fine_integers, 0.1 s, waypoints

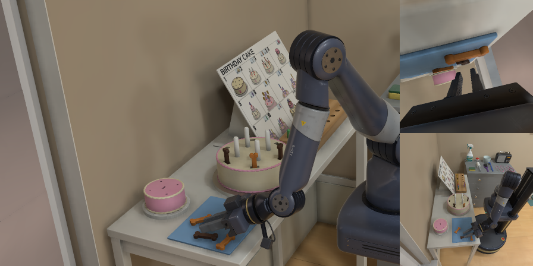R 425 335 884, 90 17 -41, -18 98 0, 21. Base. Camera -323 1450 1740, 50 -76 -41, -85 -51 -11
42507,33478,88390,-1773,19844,1207,2139,0,0,0

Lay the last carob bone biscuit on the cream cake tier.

42577,33752,87190,-1695,19902,1180,2139,-4,-17,-8
